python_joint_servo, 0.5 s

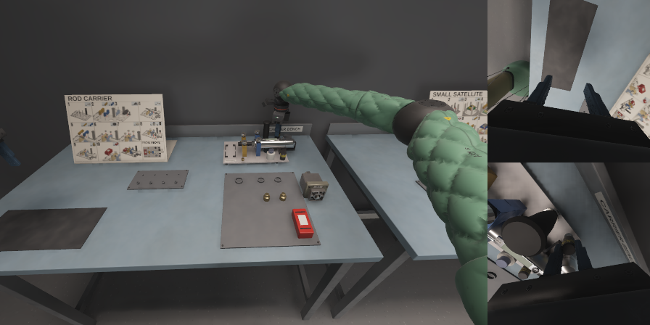R joints 92 26 -97 64 -86 84 -30, 997 -172 65, 0 0 -100, 93 -38 0, 24. L joints 77 96 -65 117 97 -99 -65, 527 638 215, 0 0 -100, 100 6 0, 62. Torso joints 624. Base. Head 0 38. Camera 149 4 540, 79 0 -62, 0 -100 0
right.servo_j([1.597, 0.460, -1.700, 1.121, -1.499, 1.466, -0.528])
right.gripper.move(0.024)
left.servo_j([1.338, 1.684, -1.130, 2.051, 1.689, -1.736, -1.131])
left.gripper.move(0.062)
torso.move(0.624)
base.move(0.000, 0.000, 0.000)
head.move(-0.003, 0.658)

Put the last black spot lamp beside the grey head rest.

right.servo_j([1.590, 0.459, -1.701, 1.117, -1.503, 1.459, -0.531])
right.gripper.move(0.000)
